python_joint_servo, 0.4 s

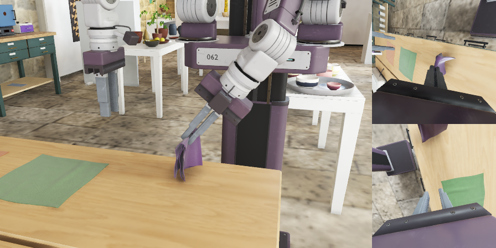R joints 16 43 93 0 44 73, 465 -305 132, 0 0 -100, 100 1 0, 30. L joints -15 62 77 56 46 -28, 504 -92 99, -1 -62 -79, 2 79 -62, 4. Torso joints 778. Camera 1159 91 376, -90 -26 -34, -28 96 -1
right.servo_j([0.282, 0.750, 1.621, -0.001, 0.766, 1.281])
right.gripper.move(0.030)
left.servo_j([-0.259, 1.076, 1.339, 0.969, 0.811, -0.486])
left.gripper.move(0.004)
torso.move(0.778)

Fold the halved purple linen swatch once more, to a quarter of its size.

left.servo_j([-0.254, 1.083, 1.337, 0.971, 0.811, -0.495])
left.gripper.move(0.007)
